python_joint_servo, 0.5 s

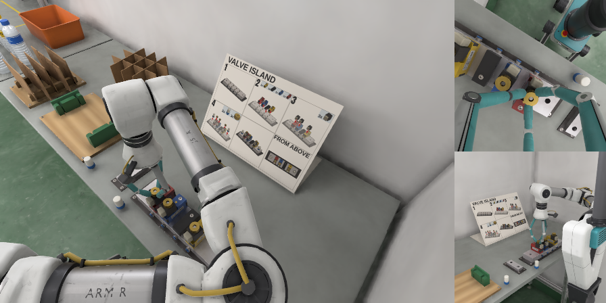R joints 91 53 -76 124 -85 100 160, 380 -154 109, -1 1 -100, -1 100 1, 19, tips 0 -14 198, 14 7 199, -16 6 199. Torso joints 301. Base. Camera 215 -532 696, 51 42 -75, 65 -76 2
arm.servo_j([1.588, 0.933, -1.323, 2.163, -1.478, 1.751, 2.794])
arm.gripper.move(0.019)
arm.move_thumb(0.000, -0.014, 0.198)
arm.move_index(0.014, 0.007, 0.199)
arm.move_middle(-0.016, 0.006, 0.199)
torso.move(0.301)
base.move(0.000, 0.000, 0.000)

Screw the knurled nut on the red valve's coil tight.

arm.servo_j([1.588, 0.932, -1.324, 2.162, -1.477, 1.747, 2.942])
arm.gripper.move(0.004)
arm.move_thumb(0.001, -0.005, 0.195)
arm.move_index(-0.008, 0.007, 0.192)
arm.move_middle(0.004, -0.003, 0.191)
